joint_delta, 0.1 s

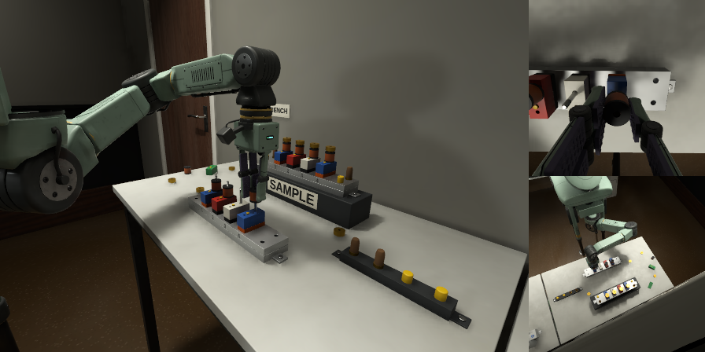R joints -43 110 72 119 64 95 99, 582 -144 968, 0 0 -100, 0 -100 0, 24. Torso joints 615. Base. Camera 249 -551 1175, 63 71 -32, 75 -66 1

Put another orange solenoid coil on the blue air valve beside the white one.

R499495506507507494497489 B500500500
